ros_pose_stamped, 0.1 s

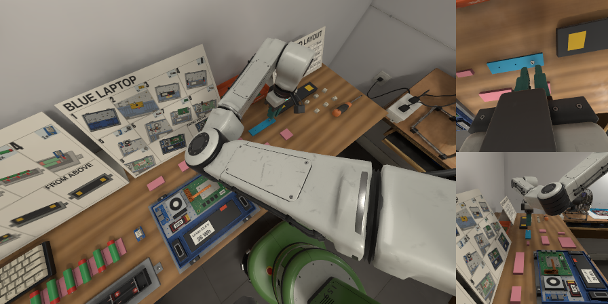R 690 -198 60, 0 0 -100, 0 -100 0, 13. Base. Head -35 68. Camera 489 162 569, 31 -22 -93, -57 -82 0
pose: {position: {x: 0.6900, y: -0.1985, z: 0.0604}, orientation: {x: 1.000, y: 0.001, z: -0.001, w: 0.001}}
gripper: {position: 0.0132}
base: {forward: 0.0000, left: 0.0000, turn_left: 0.000}
head: {pan: -0.610, tilt: 1.185}

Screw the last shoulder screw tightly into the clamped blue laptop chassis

pose: {position: {x: 0.6901, y: -0.1999, z: 0.0496}, orientation: {x: 1.000, y: 0.000, z: 0.000, w: 0.003}}
base: {forward: -0.0001, left: -0.0001, turn_left: 0.000}
